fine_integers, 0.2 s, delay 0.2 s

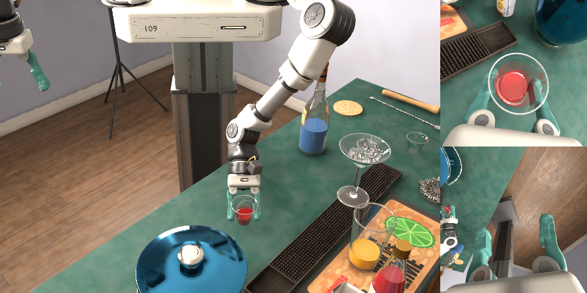R 493 -299 457, 0 0 -100, 0 -100 0, 72. L 464 104 96, 75 -1 -66, -1 -100 0, 44. Camera 1167 49 824, -80 0 -60, 1 100 -1
49297,-29879,45719,-31405,-9,37,7200,46381,10406,9567,28544,-63,13005,4397

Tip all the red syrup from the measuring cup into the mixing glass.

49293,-29862,45728,-31415,-9,14,7200,47160,18245,16115,29367,3904,13467,3467
